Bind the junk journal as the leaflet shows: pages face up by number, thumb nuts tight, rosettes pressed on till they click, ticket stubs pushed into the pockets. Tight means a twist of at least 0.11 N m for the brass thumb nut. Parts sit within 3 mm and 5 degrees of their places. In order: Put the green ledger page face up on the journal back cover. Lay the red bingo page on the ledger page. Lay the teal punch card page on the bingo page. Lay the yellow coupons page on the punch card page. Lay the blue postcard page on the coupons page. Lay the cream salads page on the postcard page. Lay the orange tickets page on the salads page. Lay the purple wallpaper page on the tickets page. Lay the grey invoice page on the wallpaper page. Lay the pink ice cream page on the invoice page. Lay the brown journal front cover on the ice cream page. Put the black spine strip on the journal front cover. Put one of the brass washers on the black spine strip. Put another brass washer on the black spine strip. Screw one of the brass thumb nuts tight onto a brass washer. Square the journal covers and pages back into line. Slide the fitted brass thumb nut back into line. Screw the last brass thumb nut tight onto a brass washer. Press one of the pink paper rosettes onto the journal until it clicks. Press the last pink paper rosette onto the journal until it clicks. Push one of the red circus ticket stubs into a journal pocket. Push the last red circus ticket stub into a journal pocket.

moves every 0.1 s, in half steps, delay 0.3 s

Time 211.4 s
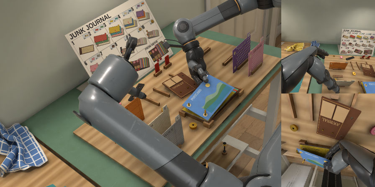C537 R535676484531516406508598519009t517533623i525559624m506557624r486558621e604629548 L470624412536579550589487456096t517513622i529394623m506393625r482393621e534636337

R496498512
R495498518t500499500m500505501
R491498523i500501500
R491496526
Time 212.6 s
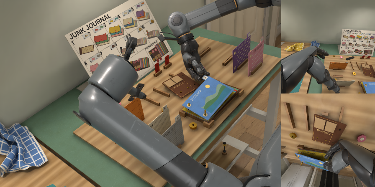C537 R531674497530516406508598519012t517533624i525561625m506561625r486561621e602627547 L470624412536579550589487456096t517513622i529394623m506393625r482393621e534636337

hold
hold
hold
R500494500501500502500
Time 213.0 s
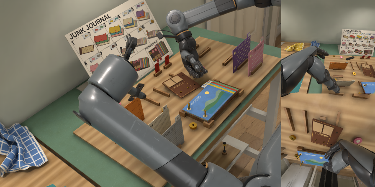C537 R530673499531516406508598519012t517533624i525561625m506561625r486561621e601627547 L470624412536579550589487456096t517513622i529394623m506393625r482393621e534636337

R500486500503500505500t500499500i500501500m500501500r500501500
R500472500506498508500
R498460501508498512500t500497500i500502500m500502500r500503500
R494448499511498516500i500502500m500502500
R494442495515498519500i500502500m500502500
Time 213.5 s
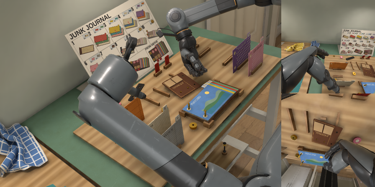C537 R530671499530519407505598521013t517532624i525562625m506562625r486562621e603625548 L470624412536579550589487456096t517513622i529394623m506393625r482393621e534636337

R490444485517498522500t500498500i500503500m500503500r500502500
R485454474519496524500t500498500r500502500
R478468461520496525500t500498500i500502500r500502500
R472482452521496527500t500498500i500502500m500501500r500502500
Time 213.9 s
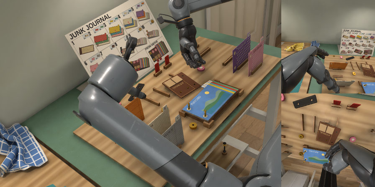C537 R529660498528533410491594531018t517529624i525564625m506564625r486565621e605617550 L470624412536579550589487456096t517513622i529394623m506393625r482393621e534636337

R470488445519496528500i500501500m500501500e482470488
R469492441520496530500t500498500i500501500m500501500
R469494441522496529500m500501500r500501500
R468494439522498529500i500501500m500501500r500501500
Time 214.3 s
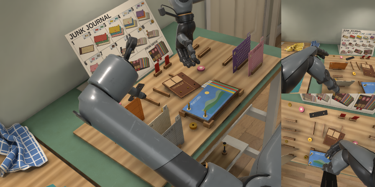C537 R522655487522553418469583546023t516527624i525567625m506567625r486567621e603611548 L470624412536579550589487456096t517513622i529394623m506393625r482393621e534636337

R469494441522498529500m500501500
R472496442522496529500t500499500i500501500m500501500r500501500
R471496440522496529500i500501500m500501500
R471496440520496530500t500499500i500501500m500501500r500501500
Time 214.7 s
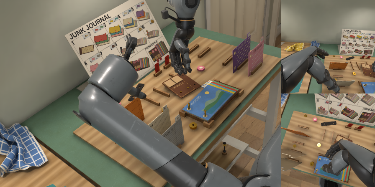C537 R515655476512568428453568556025t516526624i525568625m506568625r486568621e597605544 L470624412536579550589487456096t517513622i529394623m506393625r482393621e534636337

R471494440520498530500i500501500m500501500
R471494440522498529500t500498500i500501500m500501500r500501500
R471496440522496529500i500501500r500501500
R471498440522496529500i500501500m500501500r500501500
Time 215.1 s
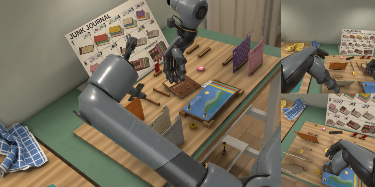C537 R508654463498580440439547564027t516525624i525569625m506569625r485569621e589599536 L470624412536579550589487456096t517513622i529394623m506393625r482393621e534636337

R473498443520498530500
R475504449518498526500
R481512458516498520500
R486520469512498514500t501501500i500499500m500499500r500499500
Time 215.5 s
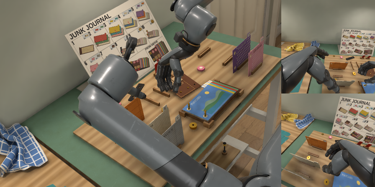C537 R500654449479587454429519568030t516524624i526570625m506570625r485570621e582593525 L470624412536579550589487456096t517513622i529394623m506393625r482393621e534636337

R488528479507500510500
R491534487r500498500
R493536490501500502500t500505499i500497499m500498499r500499500
R493534490t500502500i500498500m500498500r500498500
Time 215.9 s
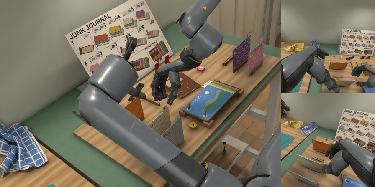C537 R496659443472588461427507568028t517524624i526569625m506569625r485569621e576592516 L470624412536579550589487456096t517513622i529394623m506393625r482393621e534636337

R492530488t500504499i500497499m500498499r500499500
R492528488t500500501i500499500m500499500r500499500
R493524490t500504500i500498500m500499500
R495518493t500499501i500501501
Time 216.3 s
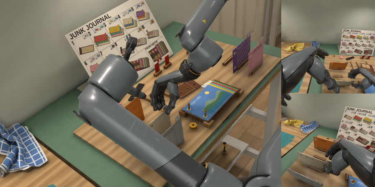C537 R495665441472588461427506568023t517527623i525567624m506567624r486568621e574595513 L470624412536579550589487456096t517513622i529394623m506393625r482393621e534636337

R498512494t500499500
R498506497i500501500
hold
hold
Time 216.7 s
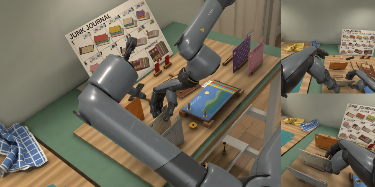C537 R494669439471588461427506568022t517528624i525567625m506566624r486567621e572598511 L470624412536579550589487456096t517513622i529394623m506393625r482393621e534636337

Rt500503500i500497500m500497500r500497500
Rt500505500i500495500m500495500r500495500
Rm500495500
Rt500505500i500495500m500495500r500495500
Rt500504500i500495500m500495500r500495500
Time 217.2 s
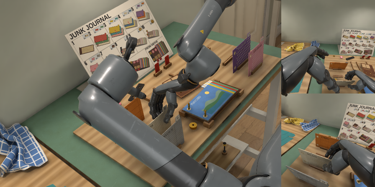C537 R493670439471588461427506568020t517528624i525565625m506565625r486566621e572598511 L470624412536579550589487456096t517513622i529394623m506393625r482393621e534636337

Rt500504500i500495500m500495500r500495500
Rt500504500i499495500m500495500r500495500
Rt500504500i500495500m500495500r500495500
Rt500505500i499494500m500495500r500495500
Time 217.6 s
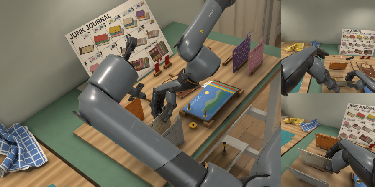C537 R493670439471588461427506568008t517534624i525559625m506558625r486560621e572598511 L470624412536579550589487456096t517513622i529394623m506393625r482393621e534636337

Rt500505500r500496500
Rt500507498i500496498m500498499r501494500
Rt502522490i499489494m500494496
R500502500t505535481i499482490m500490494r500494497
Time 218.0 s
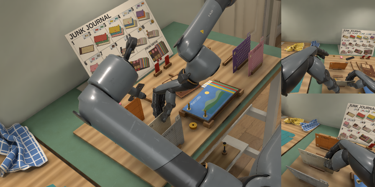C537 R493670439471588461427506568000t517538624i524553625m506553625r487554621e572598511 L470624412536579550589487456096t517513622i529394623m506393625r482393621e534636337

Rt506538478i498480489m500489493r501491496
Ri498479490m500489494
Rr501492496
R502498499t507536479r501491496
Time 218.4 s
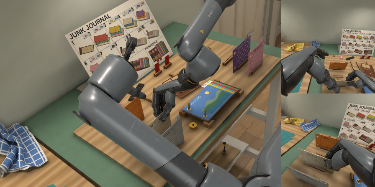C537 R493670439471588461427506568000t516540623i524552624m506552624r487552622e572598511 L470624412536579550589487456096t517513622i529394623m506393625r482393621e534636337

R502494499i498479489
R500486500
R501476502
R501464502
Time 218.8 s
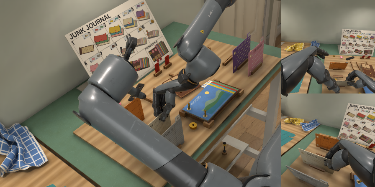C537 R493669439471588461427506568000t516540623i524552624m506552624r487552622e572598510 L470624412536579550589487456096t517513622i529394623m506393625r482393621e534636337

R501452502
R501440502
R500434500
R502434503499500498500
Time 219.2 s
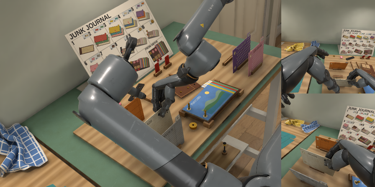C537 R493662439471588461427506568000t517540623i524552625m506551624r487549621e573594511 L470624412536579550589487456096t517513622i529394623m506393625r482393621e534636337

R507434507498500497500
R516442516493502493500
R521450524489502488500
R529464536488502482500
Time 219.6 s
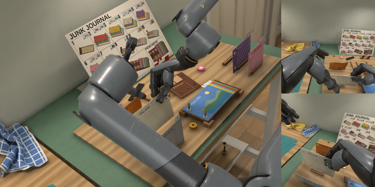C537 R494648440472588460427508568000t517540623i524552625m506551624r487549621e576589513 L470624412536579550589487456096t517513622i529394623m506393625r482393621e534636337

R536474546484502477500
R539482551481502476500
R542488554480502475500
R539496551479504473500
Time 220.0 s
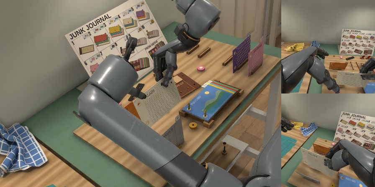C537 R501639447482586452430523568000t517540623i524552625m506551624r487549621e581588522 L470624412536579550589487456096t517513622i529394623m506393625r482393621e534636337

R536502548478504471500
R531510545480502470500e525526536
R527516542480502470500
R524520539477504470500
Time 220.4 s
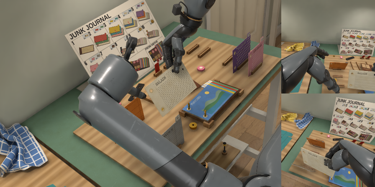C537 R510638457497580440439546564000t517541623i524553625m506551624r487549621e589593534 L470624412536579550589487456096t517513622i529394623m506393625r482393621e534636337

R522522539477504470500
R523520537478504471500
R523520537478504471500
R525520536477504470500
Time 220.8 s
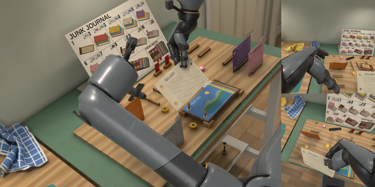C537 R517642466513566426455570555000t517541623i524553625m506551624r487549621e593600540 L470624412536579550589487456096t517513622i529394623m506393625r482393621e534636337

R526522538479504469500
R526522538480504470500t507536479m500491495
R523522537478502471500
R525522536478502471500
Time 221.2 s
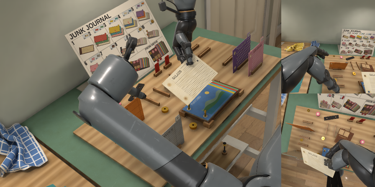C537 R522645473522551417472585545000t517541623i524553625m506551624r487549621e596608544 L470624412536579550589487456096t517513622i529394623m506393625r482393621e534636337

R524524535478504471500
R523528530480504475500
R523532523484502480500
R521538512490502485500
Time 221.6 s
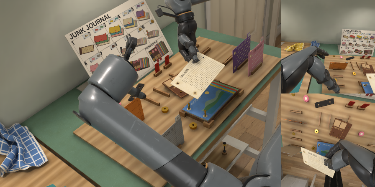C537 R527649481528531409493595530000t517541623i524553625m506551624r487549621e599616547 L470624412536579550589487456096t517513622i529394623m506393625r482393621e534636337

R516544506493500490500i498477488m500491496e507518503
R512548499497500495500
R511552495499500498500
R510548493
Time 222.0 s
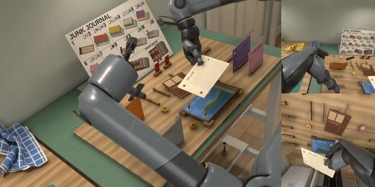C537 R532657484530519407505598521000t517541623i524553625m506551624r487549621e602622548 L470624412536579550589487456096t517513622i529394623m506393625r482393621e534636337

R505538494
R503528498
R502520499
R500512500
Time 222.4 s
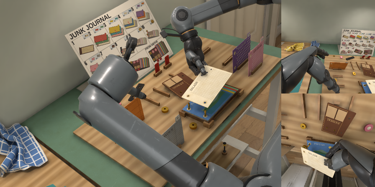C537 R534667483530518406505598521000t517541623i524553625m506551624r487549621e603626548 L470624412536579550589487456096t517513622i529394623m506393625r482393621e534636337

R500506500
R501502502
hold
hold
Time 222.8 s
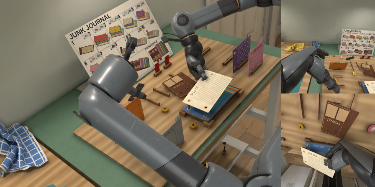C537 R534670483530518407505598521000t517541623i524553625m506551624r487549621e603627548 L470624412536579550589487456096t517513622i529394623m506393625r482393621e534636337

hold
R500502500
R500504500499500503500
R500508500498500504500
R498508501498500504500
R498508501499500503500
